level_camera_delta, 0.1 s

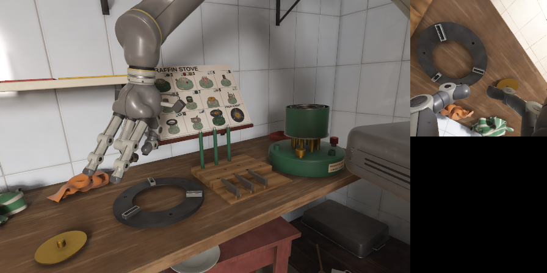R -168 176 517, -17 98 6, -30 1 -95, 28, tips 0 -27 158, 30 125 157, 0 24 160, -30 125 157. Base. Camera 355, -2 25 97, 100 6 0

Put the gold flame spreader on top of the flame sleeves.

R465515481500495499499t500500500i500500500m500500500r500500500 B500500500
